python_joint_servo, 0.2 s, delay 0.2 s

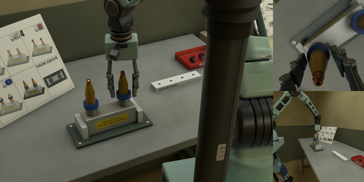R joints 4 36 34 101 -24 51 -131, 492 181 129, -1 1 -100, 16 99 0, 56. Torso joints 405. Base. Camera -476 335 775, 82 -17 -55, -21 -98 -2
arm.servo_j([0.078, 0.622, 0.593, 1.764, -0.417, 0.893, -2.285])
arm.gripper.move(0.056)
torso.move(0.405)
base.move(0.000, 0.000, 0.000)

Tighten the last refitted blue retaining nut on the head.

arm.servo_j([0.160, 0.660, 0.711, 1.763, -0.511, 0.925, -2.838])
arm.gripper.move(0.036)
